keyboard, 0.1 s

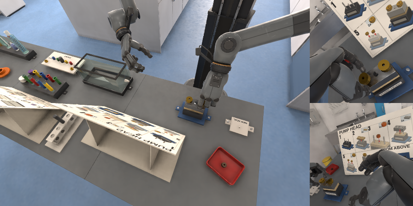R -80 448 489, 76 55 -34, -42 1 -91, 62, tips 17 7 124, 27 86 124, 6 86 124, -13 40 66. L 153 527 325, 2 100 1, 38 -2 92, 17, tips 16 -24 123, 26 -71 124, 6 -44 70, -13 -41 62. Base. Camera 1420, -7 85 53, 100 8 0

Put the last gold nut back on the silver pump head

L> w1 q12 x5 thumb 0 -6 0 index -1 6 0 middle 0 0 1 ring 0 0 1
